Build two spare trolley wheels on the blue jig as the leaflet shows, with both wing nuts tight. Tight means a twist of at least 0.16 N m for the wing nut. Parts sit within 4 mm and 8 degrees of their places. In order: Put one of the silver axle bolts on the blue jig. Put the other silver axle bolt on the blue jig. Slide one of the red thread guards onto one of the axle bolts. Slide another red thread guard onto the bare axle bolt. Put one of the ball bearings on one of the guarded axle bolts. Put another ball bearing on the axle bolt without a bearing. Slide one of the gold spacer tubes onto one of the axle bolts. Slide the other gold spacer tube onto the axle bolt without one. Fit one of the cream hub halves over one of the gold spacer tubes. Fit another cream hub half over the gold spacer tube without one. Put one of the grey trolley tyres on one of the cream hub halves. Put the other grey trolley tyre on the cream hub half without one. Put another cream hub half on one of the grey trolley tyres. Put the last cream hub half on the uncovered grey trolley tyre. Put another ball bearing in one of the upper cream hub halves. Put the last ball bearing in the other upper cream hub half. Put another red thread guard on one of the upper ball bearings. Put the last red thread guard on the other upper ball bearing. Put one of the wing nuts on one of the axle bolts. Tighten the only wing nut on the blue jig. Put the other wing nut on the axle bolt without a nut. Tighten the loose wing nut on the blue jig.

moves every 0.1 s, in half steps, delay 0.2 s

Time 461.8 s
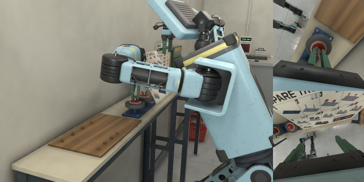C514 R546540633501600500538500593110e618499658 L501591562500600500404500529020e480542487

L500500500500606500500
L500500500500606500500e500502500
L500500500500606500500
L500500500500606500500
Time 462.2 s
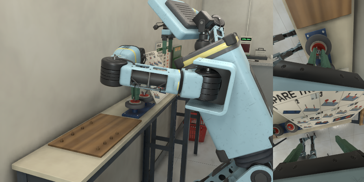C514 R546540633501600500538500593110e618499658 L501591561500600500453500588015e480544487

L500502500500606500500
L500502502500606500505
L500500502500606500500
L500500500500606500497
